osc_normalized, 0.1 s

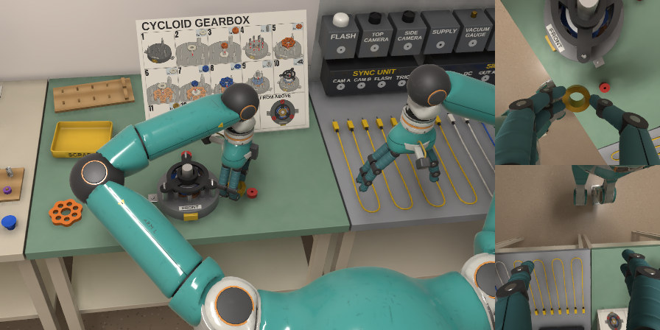R 346 -136 205, 0 0 -100, 0 100 0, 126, tips 0 -75 146, 12 74 147, -12 74 147. L 452 172 103, 1 0 -100, 86 -51 0, 33, tips 0 25 145, 12 -25 147, -12 -24 146. Base. Camera -418 302 1081, 68 -12 -72, -13 -99 4

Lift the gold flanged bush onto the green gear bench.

[0.000, 0.000, 0.000, 0.000, 0.000, 0.000, -1.00, 0.000, 0.000, 0.000, 0.000, 0.000, 0.000, 0.000, 0.000, 0.000, -0.003, -0.007, -0.121, -0.001, 0.001, -0.015, 0.71, 0.000, -0.005, -0.006, 0.000, 0.006, -0.005, 0.000, 0.006, -0.006, 0.000, 0.000, 0.000]
